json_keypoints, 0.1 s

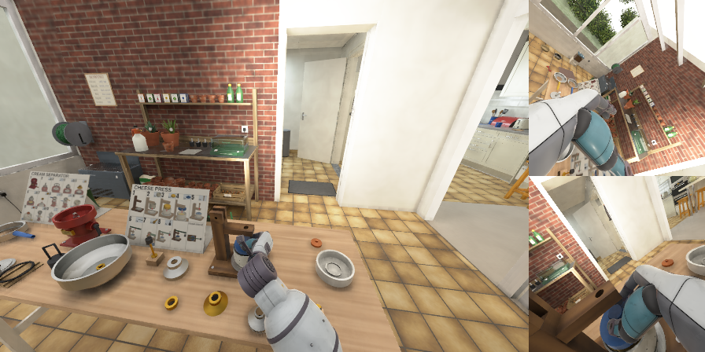R 776 -52 139, 74 46 -50, 51 -86 -4, 16, tips 21 33 153, 23 83 154, 9 56 79. L 567 490 727, 80 -59 -12, -56 -80 20, 119, tips 21 13 152, 30 -130 154, 6 -130 154. Base. Camera 218 -17 673, 90 -17 -40, -18 -98 0
{"right": {"points": [687.4, -107.3, 198.8, 766.6, -37.0, 139.6, 784.9, -67.9, 138.3], "thumb": [21.5, 33.2, 152.8], "index": [22.8, 83.0, 154.4], "middle": [8.5, 55.9, 78.7]}, "left": {"points": [470.8, 560.5, 740.7, 528.2, 434.3, 740.5, 605.9, 546.2, 712.7], "thumb": [21.4, 13.5, 151.9], "index": [29.9, -129.6, 153.6], "middle": [5.8, -130.1, 154.5]}, "base": [0.0, 0.0, 0.000]}

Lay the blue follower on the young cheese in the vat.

{"right": {"points": [687.4, -107.3, 190.6, 770.7, -43.6, 131.3, 781.1, -61.2, 130.6], "thumb": [24.8, 55.3, 146.7], "index": [25.9, 62.4, 148.5], "middle": [8.6, 55.6, 78.7]}, "left": {"points": [470.5, 560.4, 740.8, 528.0, 434.2, 740.7, 605.6, 546.1, 712.9]}}
